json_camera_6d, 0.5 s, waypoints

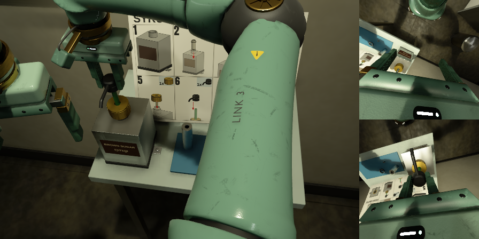R -142 -77 622, 5 60 80, -98 -10 14, 31. L -211 25 447, 6 60 79, -99 11 -2, 110. Camera 696, -6 -60 -79
{"right": {"position": [-0.142, -0.077, 0.622], "rotation": [-0.166, 0.791, -0.589, -0.985, -0.100, 0.143], "gripper": 0.031}, "left": {"position": [-0.211, 0.025, 0.447], "rotation": [0.100, 0.788, -0.607, -0.993, 0.113, -0.017], "gripper": 0.110}}

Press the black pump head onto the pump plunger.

{"right": {"position": [-0.142, -0.073, 0.627], "rotation": [-0.166, 0.791, -0.589, -0.985, -0.100, 0.144], "gripper": 0.000}, "left": {"position": [-0.211, 0.025, 0.447], "rotation": [0.100, 0.788, -0.607, -0.993, 0.113, -0.017], "gripper": 0.110}}
